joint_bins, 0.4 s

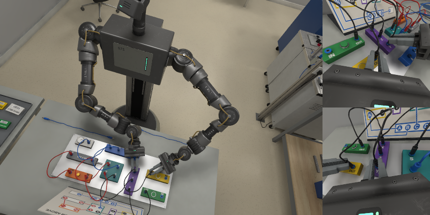R joints 52 -7 -93 74 14 -63 -111, 594 179 888, 81 31 -50, 35 -94 -2, 12. L joints 73 59 -117 97 8 6 -109, 580 278 889, 56 -67 -49, -76 -65 1, 12. Torso joints 780. Base. Camera 885 224 1986, -56 0 -83, -24 96 16

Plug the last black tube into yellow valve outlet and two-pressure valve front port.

126 126 125 121 129 133 130 0 123 125 128 122 131 130 127 0 128 128 128 128
